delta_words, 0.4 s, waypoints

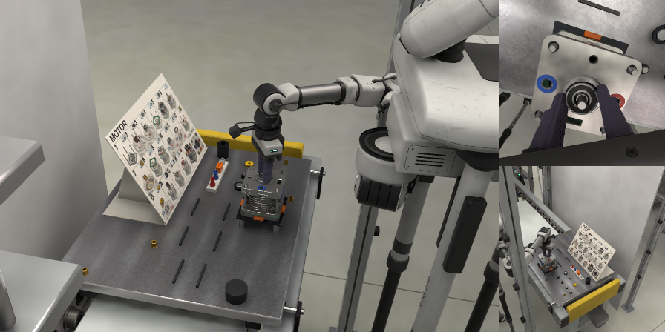R 69 806 1175, 0 100 1, -31 -1 95, 34. Base. Camera 965, 2 56 83, 100 -3 0

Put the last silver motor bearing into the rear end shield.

R left 1 down 2 tipaway 0 open 15 B500500500
